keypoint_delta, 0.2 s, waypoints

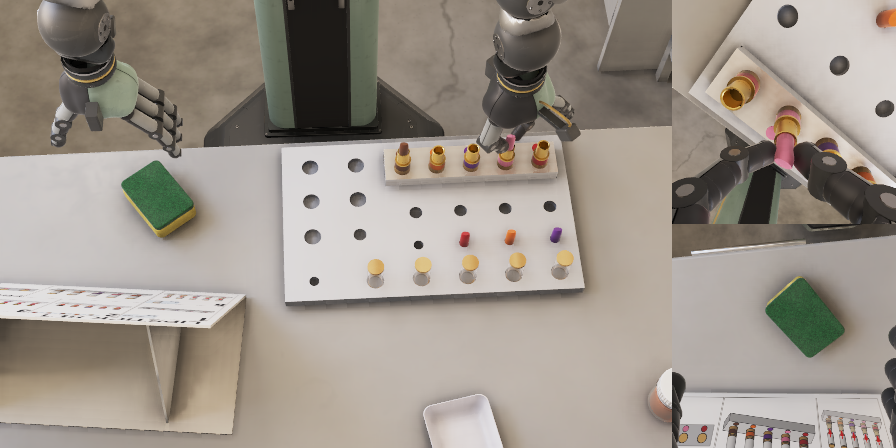R -302 1179 739, 0 100 0, 100 0 3, 126, tips 0 -75 145, 23 74 147, 0 74 147, -23 74 147. L 211 1257 778, 4 100 4, -78 6 -62, 8, tips 0 14 145, 23 -84 142, 0 -12 146, -23 -84 142. Base. Camera 2255, -2 89 46, 100 2 0

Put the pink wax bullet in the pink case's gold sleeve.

R500500500500500500500500500 L500507500506499506493500495t500496498i500500500m500506498r500500501 B500500500
